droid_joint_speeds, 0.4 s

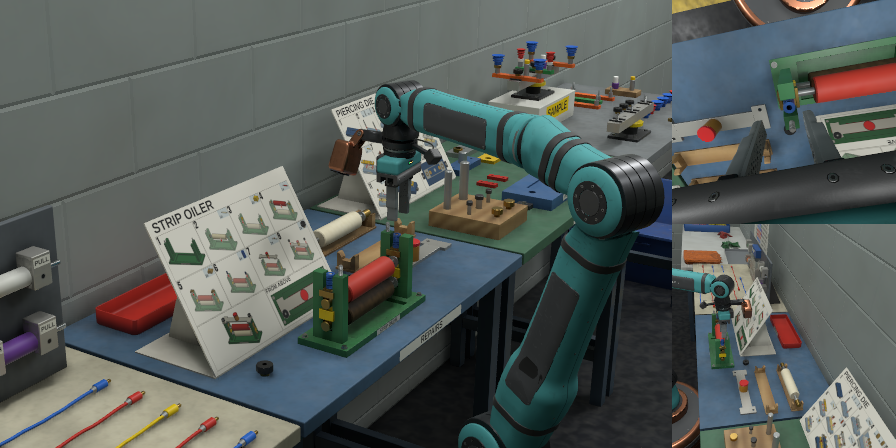R joints 38 -25 116 0 89 -26, 330 -209 1014, 0 -1 -100, 20 98 -1, 43. Base. Camera -169 1783 1724, 28 -90 -34, -95 -30 0

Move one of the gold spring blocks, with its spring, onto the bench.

[-0.02, -0.01, 0.26, 0.00, -0.24, 0.06, 0.61, 0.000, 0.000, 0.000]
